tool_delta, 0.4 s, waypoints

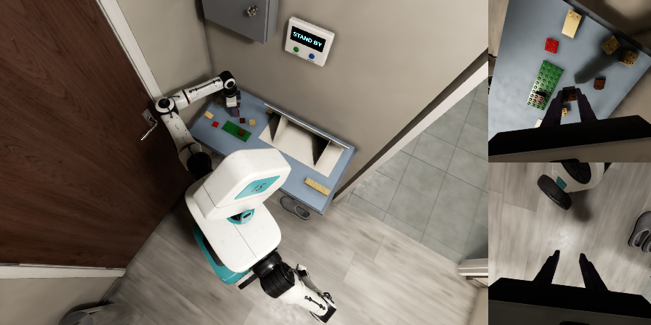R 258 1688 -13, 0 100 0, 43 0 91, 50. L -71 1188 812, 11 99 0, -4 0 100, 31. Base. Camera 2128, -2 92 40, 100 2 0

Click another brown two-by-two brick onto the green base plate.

L523476502504500537490 B500500500
